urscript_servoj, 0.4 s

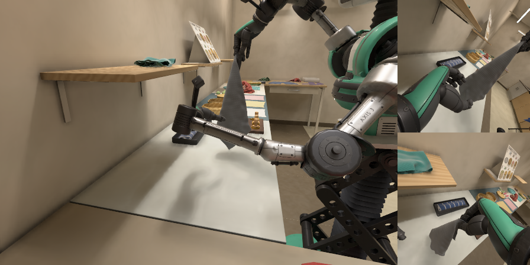R joints 143 15 -108 100 95 -93 122, 463 -3 402, 17 8 -98, 73 -68 7, 0, tips 15 40 125, 20 50 126, 4 47 125, -12 47 122, -28 49 109. L joints 37 35 -14 76 113 -86 2, 494 169 210, -53 -79 -31, -83 56 0, 47, tips 15 -16 125, 21 -78 125, 4 -78 125, -13 -78 121, -27 -80 109. Torso joints 281. Base. Camera 288 868 406, 34 -88 -33, -93 -36 0
servoj([2.5019, 0.2590, -1.8811, 1.7487, 1.6611, -1.6313, 2.1245]) # right
rq_move(255) # right
set_thumb([0.015, 0.040, 0.125]) # right
set_index([0.020, 0.050, 0.126]) # right
set_middle([0.004, 0.047, 0.125]) # right
set_ring([-0.012, 0.047, 0.122]) # right
set_little([-0.028, 0.049, 0.109]) # right
servoj([0.6393, 0.6132, -0.2423, 1.3263, 1.9649, -1.5003, 0.0426]) # left
rq_move(130) # left
set_thumb([0.015, -0.016, 0.125]) # left
set_index([0.021, -0.078, 0.125]) # left
set_middle([0.004, -0.078, 0.125]) # left
set_ring([-0.013, -0.078, 0.121]) # left
set_little([-0.027, -0.080, 0.109]) # left
set_torso([0.281])
set_base([0.000, 0.000, 0.0000])

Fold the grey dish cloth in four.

servoj([2.4859, 0.3680, -1.8537, 1.8461, 1.5908, -1.5244, 1.9649]) # right
rq_move(253) # right
set_thumb([0.017, 0.062, 0.116]) # right
set_index([0.019, 0.037, 0.120]) # right
set_middle([0.005, 0.042, 0.122]) # right
set_thumb([0.015, -0.015, 0.124]) # left
